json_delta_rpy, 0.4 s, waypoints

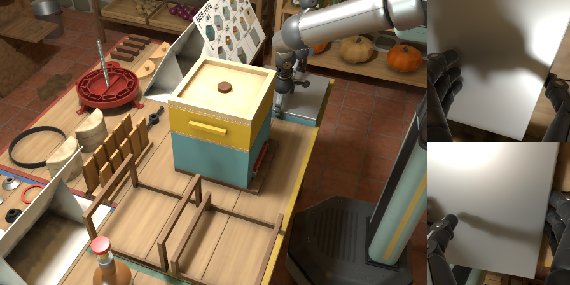R 384 -332 54, 3 22 -98, -9 -97 -22, 114, tips 0 -64 145, 23 67 146, 0 67 146, -23 67 146. L 405 -156 50, -2 -23 -97, 8 97 -23, 107, tips 0 67 143, 23 -58 147, 0 -57 147, -23 -58 147. Base. Camera 285 1189 1084, 21 -69 -69, -96 -28 -1

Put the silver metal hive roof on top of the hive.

{"right": {"position": {"x": 1.2, "y": 7.4, "z": 0.1}, "rotation": {"roll": 1.1, "pitch": 0.0, "yaw": -0.1}, "grip": 0.79, "thumb": {"thumb_x": 0.0, "thumb_y": 0.5, "thumb_z": 0.0}, "index": {"index_x": 0.0, "index_y": -7.3, "index_z": 1.2}, "middle": {"middle_x": 0.0, "middle_y": -7.3, "middle_z": 1.1}, "ring": {"ring_x": 0.0, "ring_y": -7.3, "ring_z": 1.3}}, "left": {"position": {"x": -1.6, "y": -11.2, "z": 0.1}, "rotation": {"roll": -1.0, "pitch": 0.0, "yaw": -0.4}, "grip": 0.77, "thumb": {"thumb_x": 0.0, "thumb_y": -14.6, "thumb_z": 2.3}, "index": {"index_x": 0.0, "index_y": 0.4, "index_z": -0.1}, "middle": {"middle_x": 0.0, "middle_y": 0.1, "middle_z": -0.1}, "ring": {"ring_x": 0.0, "ring_y": 0.5, "ring_z": -0.1}}, "base": {"forward": 0.0, "left": 0.1, "turn_left": 0.0}}
